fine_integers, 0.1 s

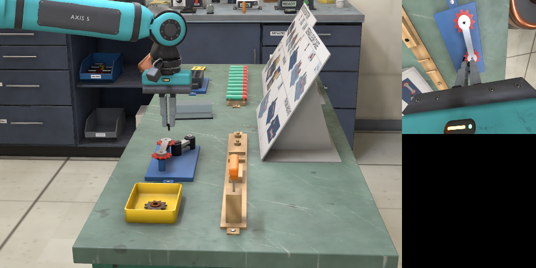R 616 208 105, 0 0 -100, -100 1 0, 7. Camera 786 -1182 556, -6 94 -33, 100 6 -1
61558,20830,10471,22083,-22318,76,669

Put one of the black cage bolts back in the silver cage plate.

60816,21258,9637,22088,-22349,-18,0
